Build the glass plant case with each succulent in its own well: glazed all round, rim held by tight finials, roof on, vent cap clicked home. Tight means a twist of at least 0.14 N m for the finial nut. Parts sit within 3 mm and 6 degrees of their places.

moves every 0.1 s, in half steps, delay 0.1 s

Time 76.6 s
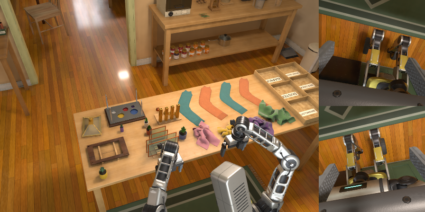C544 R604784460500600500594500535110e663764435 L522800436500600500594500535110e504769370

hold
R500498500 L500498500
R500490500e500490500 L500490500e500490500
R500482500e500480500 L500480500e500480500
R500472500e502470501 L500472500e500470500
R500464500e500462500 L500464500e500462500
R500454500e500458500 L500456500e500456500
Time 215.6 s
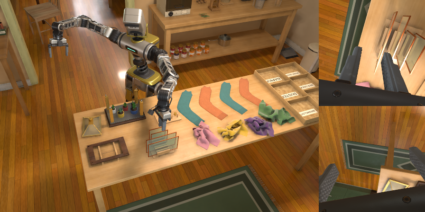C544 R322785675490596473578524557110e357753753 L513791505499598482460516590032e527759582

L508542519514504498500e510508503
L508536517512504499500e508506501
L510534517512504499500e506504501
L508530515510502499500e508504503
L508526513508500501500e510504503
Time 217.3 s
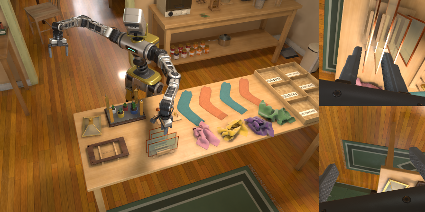C544 R322785675490596473578524557110e357753753 L517808513500600500464500593032e531762583

L500570500
L500562500
L500544500
L500524500
hold
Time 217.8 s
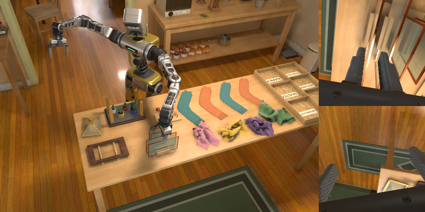C544 R322785675490596473578524557110e357753753 L517823513500600500464500593022e533769583

hold
hold
L500526500
L500550500
L500556500
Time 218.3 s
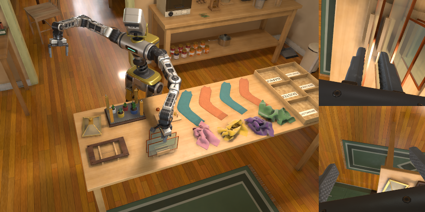C544 R322785675490596473578524557110e357753753 L517826513500600500464500593022e533770583

L500544500
L500524500
hold
hold
L500500500
L500500500500500500478
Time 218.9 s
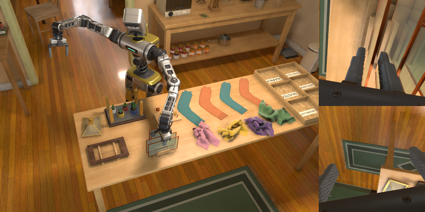C544 R322785675490596473578524557110e357753753 L517835513500600500464500593022e532774583

hold
hold
hold
L500496500
L500476500
L498452500
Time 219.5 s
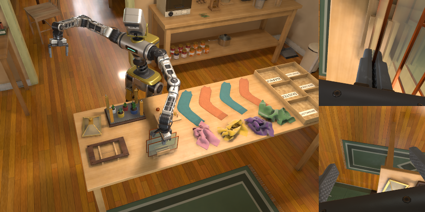C544 R322785675490596473578524557110e357753753 L517835513500600500464500593003e532774583

L498432502
Re500500500 L500418502e504462500
L500400500e496456498
L496388502e492452501
L480392520e509456507
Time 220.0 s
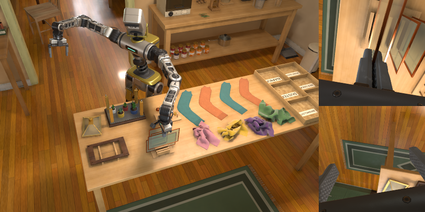C544 R322785675490596473578524557110e357753753 L517813513500600500464500593003e533766583

L464406542
L445436563
L432464576
L423482587
L420488591
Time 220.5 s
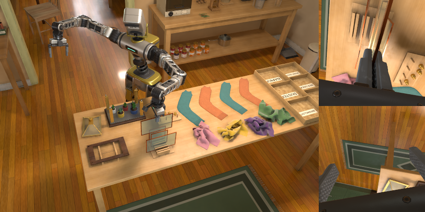C544 R322785675490596473578524557110e357753753 L504795527500600499464501593003e540760586

L418488592502502502500
L418488592e498492500
L418488592
L418488592
L418488592
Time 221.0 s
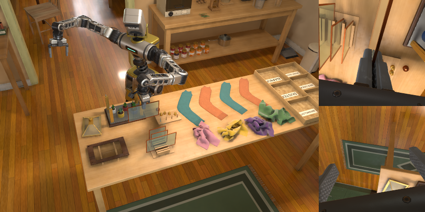C544 R322785675490596473578524557110e357753753 L483792551500600499465501594003e542760587

L418488592502502500500
L416488592
L415490590
L421494587500502502500e442486486
L428502580e445484490
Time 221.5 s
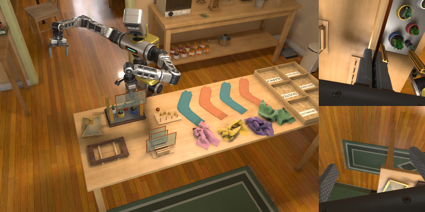C544 R322785675490596473578524557110e357753753 L461789575501600500466501594003e531757583

L452522556
L479540525
L496534504
hold
hold
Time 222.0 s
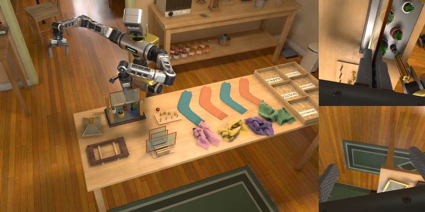C544 R322785675490596473578524557110e357753753 L453795584500600500466500594003e523758582

hold
L498500500
L498506500
L498510500
L498510500
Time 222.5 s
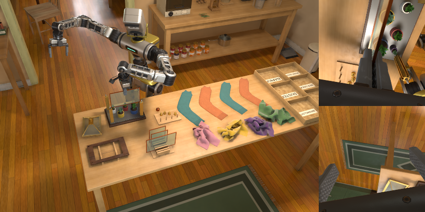C544 R322785675490596473578524557110e357753753 L453796584500600500466500594003e523758582

L498510500
L500510500
L500510500
L500510500
hold
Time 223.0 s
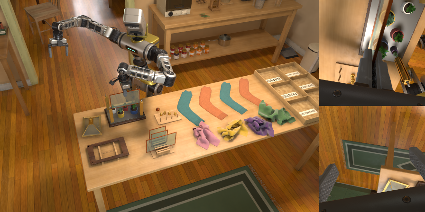C544 R322785675490596473578524557110e357753753 L452799584500600500466500594003e523759582

hold
hold
L500520500
L500544500
L500562500
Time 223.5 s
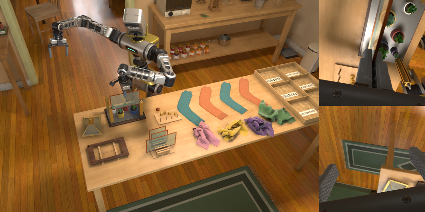C544 R322785675490596473578524557110e357753753 L452803584500600500466500594003e523760581

L498568500
L498572500
L500570500e502522500
L500566500e500516500
Re500504502 L500558500e500520500
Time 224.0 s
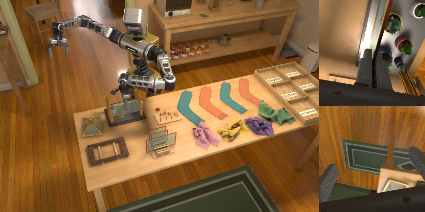C544 R322785675490596473578524557110e357753753 L452821584500600500466500594003e525767581

L500542500e496516500
L500526500e496508500
L500514500e498504500
Le498502500
hold
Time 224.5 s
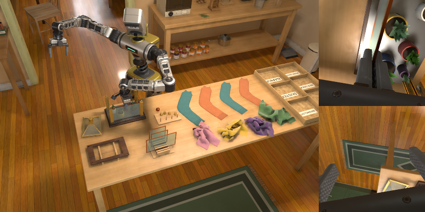C544 R322785675490596473578525557110e357753753 L452830584500600500466500594003e525771581

hold
L500502500502500500519
hold
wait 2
L500496500
L500474500
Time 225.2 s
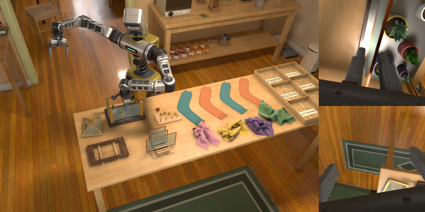C544 R322785675490596473578524557110e357753753 L452830584500600501466499594022e524771581

L502450498
L513434489
L530434477
L555460454
L577490435
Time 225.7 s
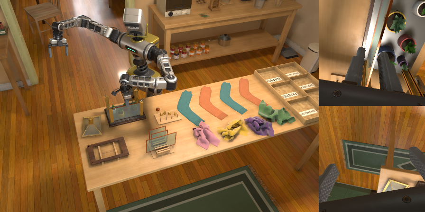C544 R322785675490596473578524557110e357753753 L455817582500600500466500594022e528766582

L588506424500498500500
L590506424
L590508426
L590510426
L590512424498498498500e541498522
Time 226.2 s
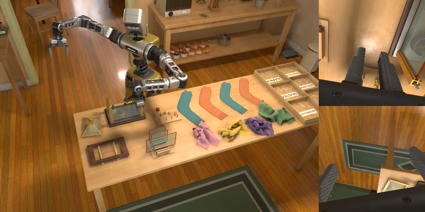C544 R322785675490596473578524557110e357753753 L478817563499600501466499594022e545767588

L588516424e532498519
L586522426e526502515
L583526432500498500500e519504510
L566522444
L546514461
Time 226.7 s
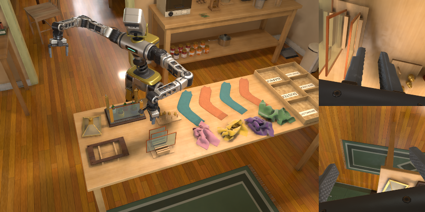C544 R322785675490596473578524557110e357753753 L499821545500600500465500594022e553768593

L522508479
L507502493
L500500500
hold
L500504500
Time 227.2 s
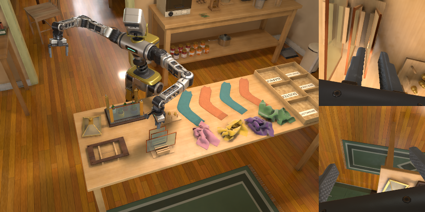C544 R322785675490596473578524557110e357753753 L507824538500600500464500593022e554768593

L500526498
L500548498
L500552498
L500544500
L500524500
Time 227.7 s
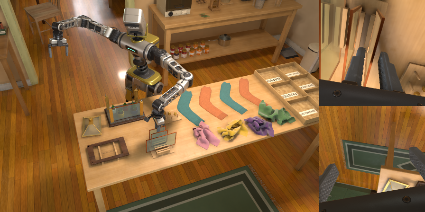C544 R322785675490596473578524557110e357753753 L507831538500600500464500593022e553770593

L500508500
hold
hold
L500500500500500500478
hold
hold
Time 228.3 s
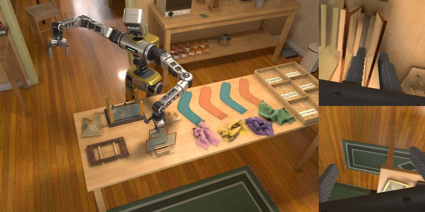C544 R322785675490596473578524557110e357753753 L507835538500600500464500593008e553771593

hold
L500488500
L500466500
L496444502500498500500
L491432505500496500500
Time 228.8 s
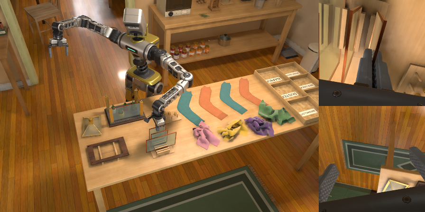C544 R322785675490596473578524557110e357753753 L507830538500600500464500593003e553770593

L475424515500488500500
L453418527500476500500
L438416539500468500500e479478488
L430416544500466500500e472476483
L428418544502464500500e464476480
